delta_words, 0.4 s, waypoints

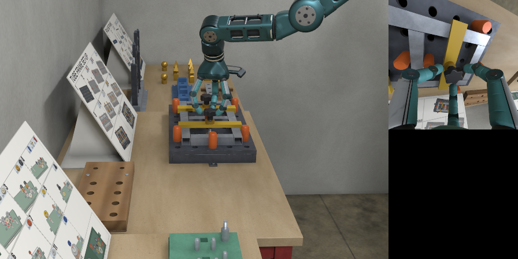R 54 523 1452, -7 95 -29, -22 -30 -93, 48, tips 0 -32 152, 28 16 152, -28 16 152. Base. Camera 599, 0 37 93, 100 -1 0

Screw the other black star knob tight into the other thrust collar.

R near 1 ccw 55t500500499i500500500m501500500
